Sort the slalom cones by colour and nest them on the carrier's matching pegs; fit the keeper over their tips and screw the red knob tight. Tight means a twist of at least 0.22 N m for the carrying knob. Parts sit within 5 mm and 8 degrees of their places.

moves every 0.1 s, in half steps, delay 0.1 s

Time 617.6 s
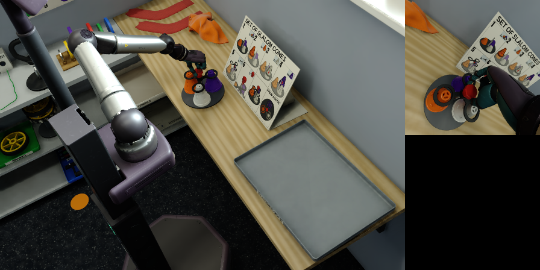C549 R448822619500600500591500543015t501527624i524568625m506545569r490541563l478541556e364724560

Rt516507499i492492498
Rt516509499
Rt513507499i496493498
Rt513501500i497499499
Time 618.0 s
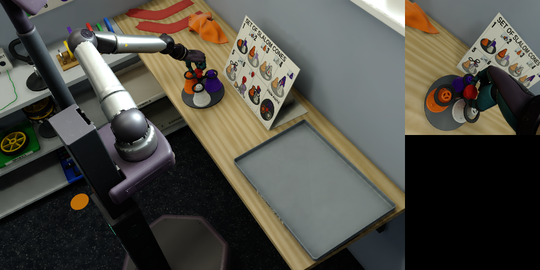C549 R448822619500600499590500543019t507524624i516570626m506545569r490541563l478541556e364723560

Rt510495501i498504500
Rt508495501i499505500
hold
Rt500499500i500502500
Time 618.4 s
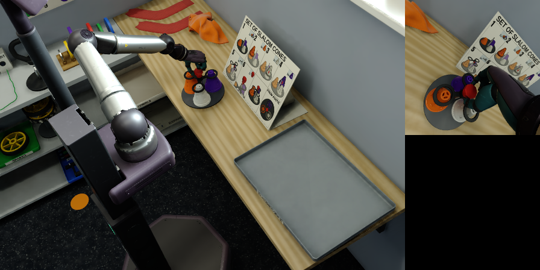C549 R448822619500600500591500542026t516519625i514575625m506545569r490541563l478541556e364724560

Ri501501500
Rt499500500i501500500
Rm500500501
Rt499499499m500499505r500500502l500500501
Rr500499503l500500502
R500500497t500497500i500502500m500499504
Rt500498500l501498502
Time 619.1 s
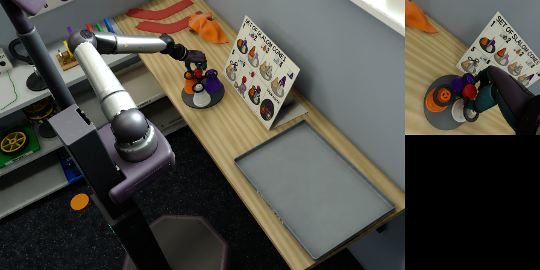C549 R448822619500600500591500542026t515518624i515575625m506544573r491540565l478541558e364724560

hold
R500500497
hold
R500500497
R500500497
hold
R500500497
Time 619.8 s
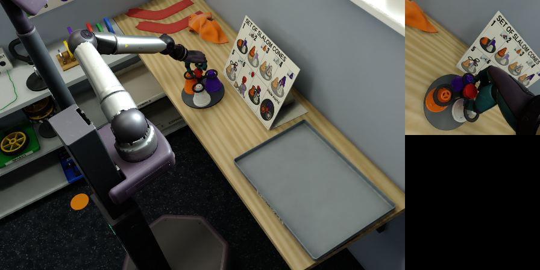C549 R448823619500600500591500542029t515516624i515577625m506543574r491540566l479539559e364724560

R500500497
hold
R500500497
R501500498
hold
R500500497
R501500496
hold
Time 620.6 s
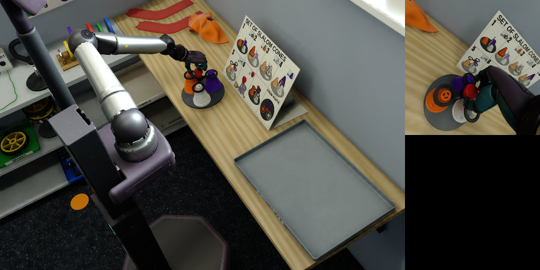C549 R448823619500600499591500542029t515516624i515577625m506543574r491540566l479539559e364724560

R500500497
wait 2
R500498497
hold
R500496497
R500494497
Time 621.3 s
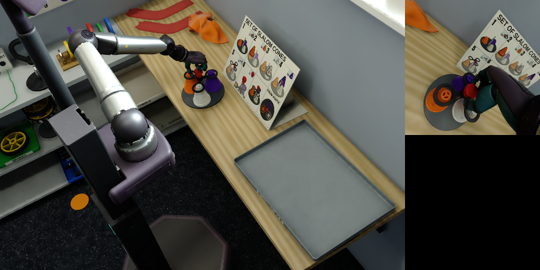C549 R448823619500600500591500542029t515516624i515577625m506543574r491540566l479539559e364724560

hold
R501494496
R500494497
R501494498
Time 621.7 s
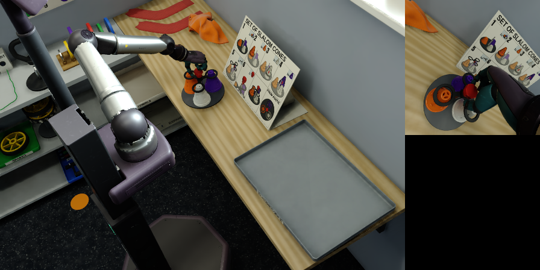C549 R448823619500600500591500542029t515516624i515577625m506543574r491540566l479539559e364724560

hold
R500496497
hold
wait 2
Rt500506500i500495500
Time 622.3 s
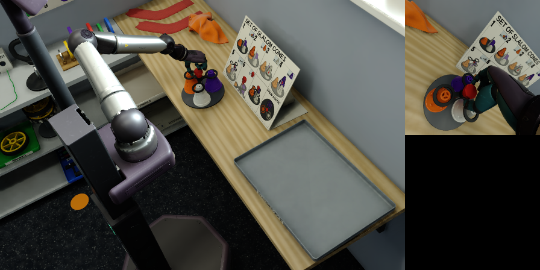C549 R448822619500600500591500542029t515516624i515577625m506543574r491540566l479539559e364724560

hold
Ri500495500
Rt500504500i500495500
Rt500499500i500495500
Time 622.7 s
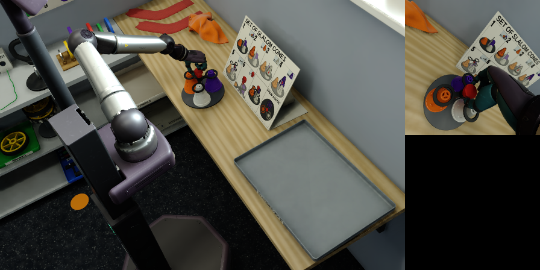C549 R448822619500600500591500542021t515521625i515571626m506543574r491540566l479539559e364724560

Rt500501500i500498500
Rt501506499i501494499m500500499r500500499l500501499
Rt501512498i502490498m500500497r500500497l500500497
Rt501513497i502488497l501500497
Rt500514497i501486497m500500497r500500497l501500497
Rm500500497r500500497l501501498
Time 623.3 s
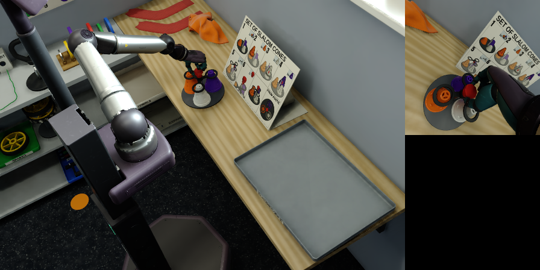C549 R448822619500600499591500542019t516523624i516570625m506543572r491540563l479539557e364724560

Ri501487497m500500497l500500498
Rt501513497m500500497r499500497l500500498
hold
Rm500500497r500501497l500501498
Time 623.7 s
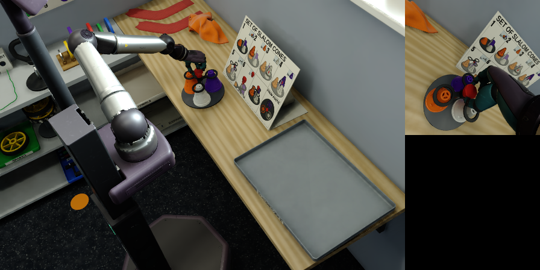C549 R448822619500600500591500542019t515523624i515570625m507543567r490540559l479540554e364724560

hold
Rm500500497r500501498l500501498
hold
hold
Rm500501498r500502499l500501499
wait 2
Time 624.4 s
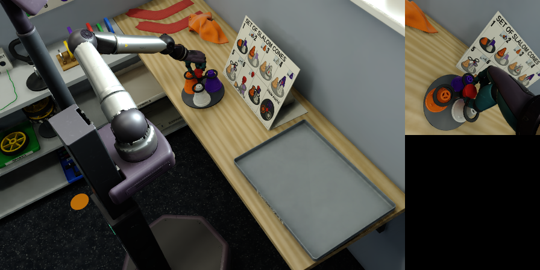C549 R448822619500600500591500542020t515523624i515570625m507544563r490542556l478542551e364724560

R500498497500502500500
R500498497500514500500
R500498497500526500500
R500498497500536500500
R500498497500538500500
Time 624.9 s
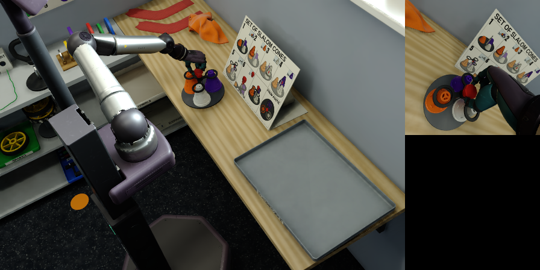C549 R448822619500600499594500533019t514523624i515570625m507544563r490542556l478542551e360730560

R500498497500538500500
R500498497500538500500t506513498m500501500r499501500
R501498496500540500500
R500498497500540500500
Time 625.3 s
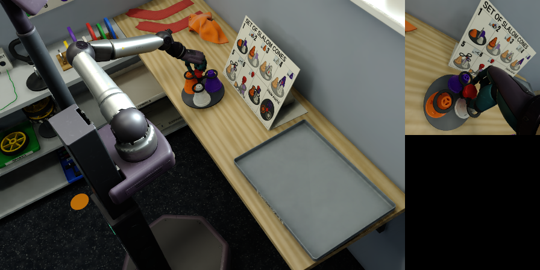C549 R448822619500600500599500511019t511523624i516569625m507545562r490543556l478542551e357740561

R500498497500538500500t509514497
R500498497500530500500
R500498497500522500500
R500498497500500500500t512514497
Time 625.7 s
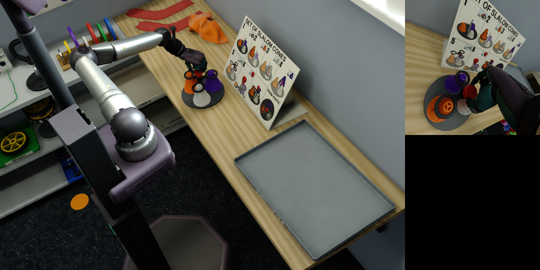C549 R448822619500600500600500491019t510523624i517569625m507545562r490543556l478542551e357745562

hold
hold
hold
hold
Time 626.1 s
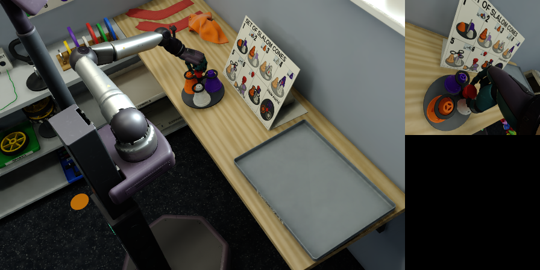C549 R448822619500600499600500494020t510523624i517569625m507545562r490543556l478542551e357744562

R500498497500500500500i500489497
Rt505506499i499495499
Rt500499500i500501500
Rt500498500i500502500
Rt500496500i500504500
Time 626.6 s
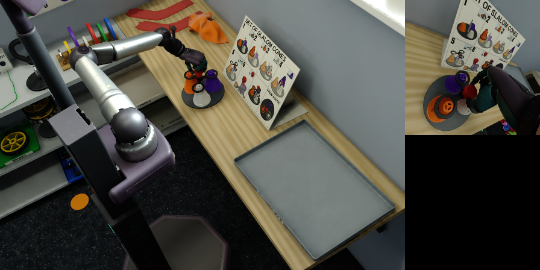C549 R448822619500600499600500494022t510521624i516571625m507545562r490543556l478542551e357744562

Rt500496500i500504500
hold
Rt503498500m500499505r500498503l500499504
Rt504500500i499501500m500498507r500499503l500499503
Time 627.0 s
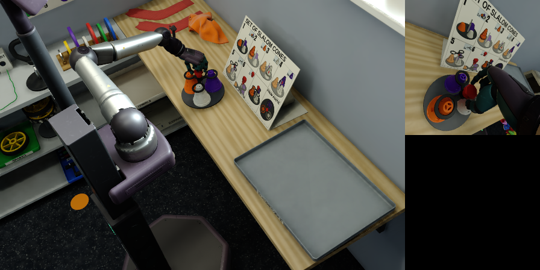C549 R448822619500600499600500494028t510518624i516575625m507545563r490543556l478542551e357744562

Rm500498507r500498506l501498506
Rt502500501m500500506l500500503
Rm500500505l500500503
Rt501500500r500500502l500500502
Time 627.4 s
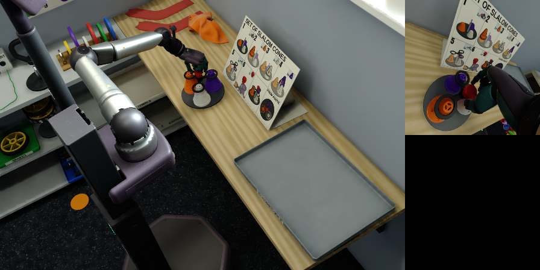C549 R448822619500600499600500494027t514517624i516576625m507543571r490541562l478540556e357744562

Rr500500502
Rr500500502
Rr500500502l501500501
R500498497500498500500
R500498497500496500500
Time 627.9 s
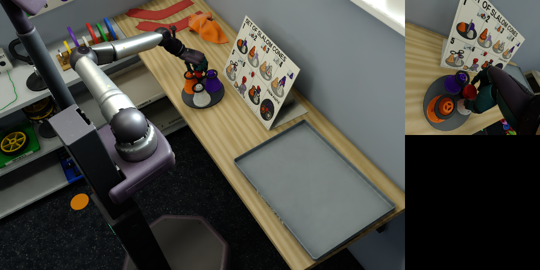C549 R448822619500600499600500494027t514517624i515576625m507543574r490541565l479540559e357744562

Rl500499501
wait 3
R498498496
hold
hold
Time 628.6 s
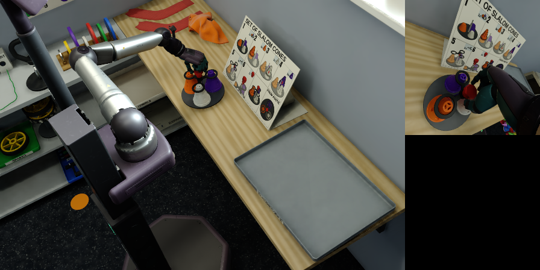C549 R448822619500600499600500495027t514517624i515576625m507543574r490541566l478539560e357743562

hold
Rt501501500i500499500
Rt501505500i500495500
hold
Rt500504500i500495500
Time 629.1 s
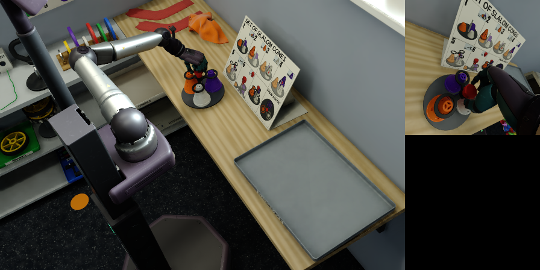C549 R448822619500600499600500495022t515521624i515572626m507543574r490541566l478539560e357743562

Rt500501500i500498500
Rt500505499i500493498m500500499r500500499l501500499
Rt501510498i501489497m500500497r500500497l501500497
Rt501512498i501487497
Rt501512498m500500497r500500497l501500497
Rt501512498m500500497r500500497l501501497
Rm500500497
Rm500500497r500500497l500500498
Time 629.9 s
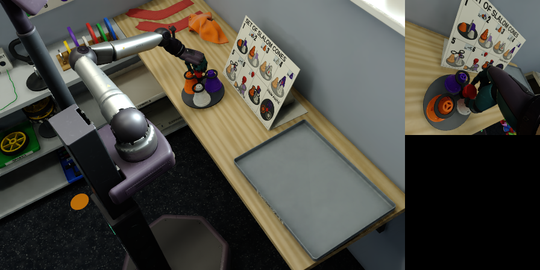C549 R448822619500600499600500495020t515522624i515571625m507543569r490540561l479539555e357743562

Rm500500497r500501497l500500498
hold
Rm500500497r500501498l500501498
hold
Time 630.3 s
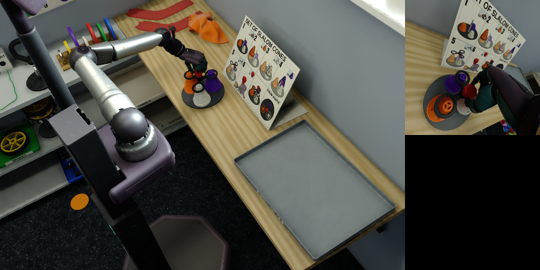C549 R448822619500600499600500496020t515522624i515571625m507543566r490541558l479540553e357743562

hold
Rm500501498r500501499l500501499
hold
hold
Rm500501500r499501499
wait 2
R500498497500502500500
R500498497500510500500
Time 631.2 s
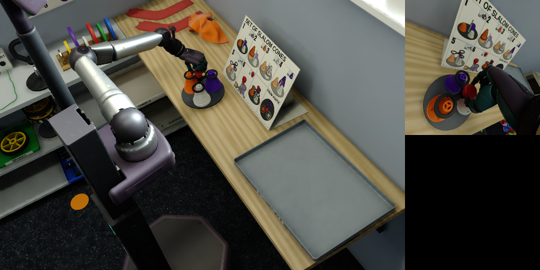C549 R448822619500600499600500495021t515522624i515571625m507545563r490543556l478541551e357743562

R500498497500518500500
R500498497500526500500
R500498497500528500500
R500498497500528500500
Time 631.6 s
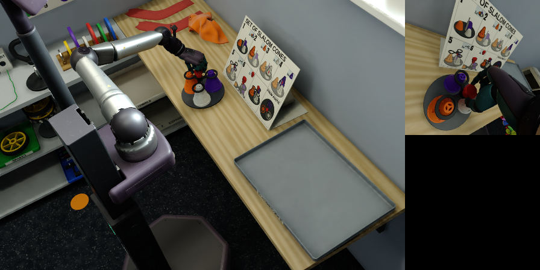C549 R448822619500600499599500485021t512522624i515571625m507545563r490543556l478541551e358746563

R500498497500528500500t505512498i501487497
R498498496500528500500
R500498497501528498500
R500498500501526498500
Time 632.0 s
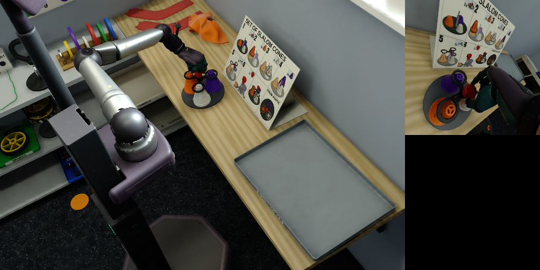C549 R448822619500600499595500469021t512522624i515570625m507545563r490543556l478541551e360749565

R500498500500526500500t507512498
R500498497500528500500
R498498496502528501500
R498498496500528500500
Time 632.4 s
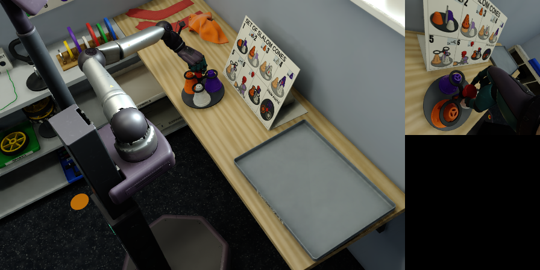C549 R448822619500600499589499454020t514522624i516570625m507545563r490543556l478541551e363750566

R500498497500528500500
R500500497500528500500
R500500497500528500500
R498498496502528501500
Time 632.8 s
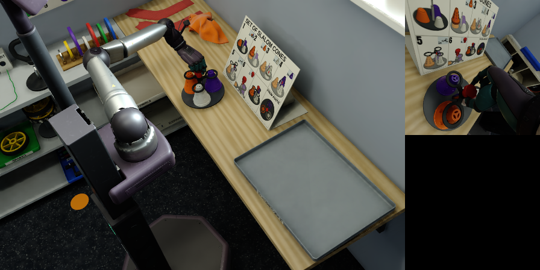C549 R448822619501600499580499440020t513523624i516570625m507545563r490543556l478541551e367751569

R500498497502526501500
R500498497502520501500t508512498i500489498
R500498497500516500500
R498498496500512500500
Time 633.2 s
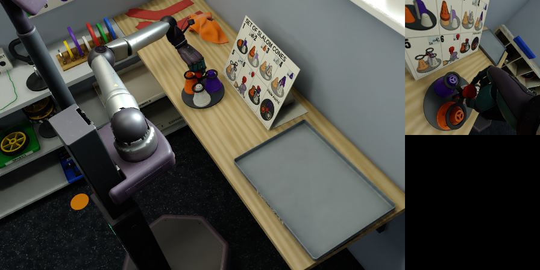C549 R448822619500600500571500430020t512523624i516570625m507545563r490543556l478541551e371752570

R500498497500510500500
R500498497500510500500t510512498
R500498497500510500500
R500498497500512500500
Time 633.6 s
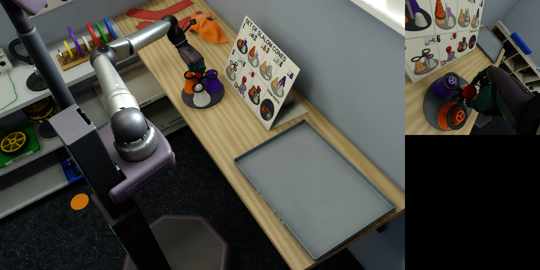C549 R448822619500600499567499426020t512523624i516570625m507545563r490543556l478541551e372752571

R500500497500512500500
R498500496500512500500
R498498496502510501500
R500498497500498500500
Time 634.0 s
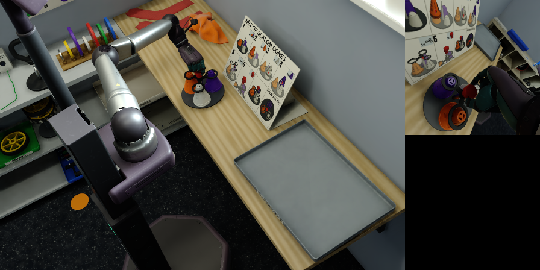C549 R448822619501600499563499422020t511522624i516570625m507545563r490543556l478541551e374752571

hold
hold
hold
hold
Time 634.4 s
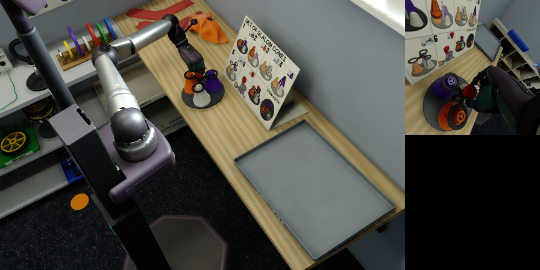C549 R448822619500600499565499424020t512522624i516570625m507545563r490543556l478541551e373752571

Rt507507499i500493499
Rt501501500i500499500
Rt500498500i500502500
Rt500496500i500504500
Rt501496500i500504500
hold
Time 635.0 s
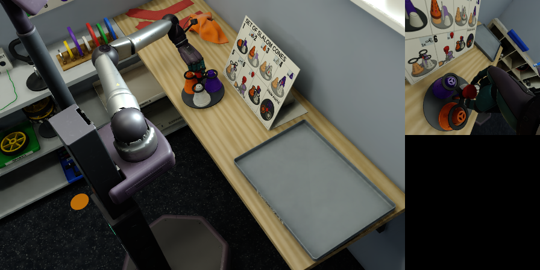C549 R448822619501600499564499424026t512519624i516574626m507545563r490543556l478541551e373752571

Rt502498500m500499505r500500503l501498502
Rt502500500i499501500m500499506r500499504l501498505
Rt502500500m500500506r501497505l501498505
Rm500500506r500498505
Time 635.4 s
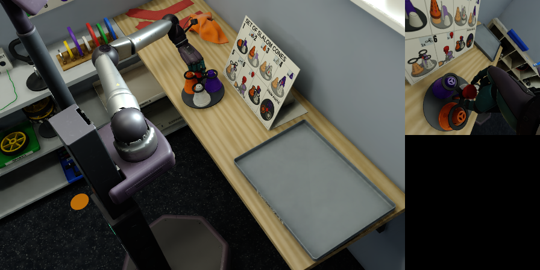C549 R448822619501600499564499423028t514517624i515576626m507544568r490541560l479539555e373752571

Rt501500500m500499505r500500504l500500502
Rr500501503l500500502
Rm500500502r500500502
Rr500500502l500500502
Rt500505500i500494500r500499502
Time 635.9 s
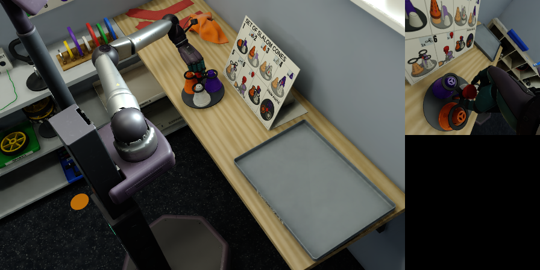C549 R448822619501600499564499423027t515517624i515576626m507544574r490541565l478539558e373752571

hold
Ri500494500
Ri500496499
Rt502513497i502486496m500500498r500500498l501500499
Rt502524494i503476493m500500497r500500497l501500497
Rt503529492i504472491m500500497r500500497
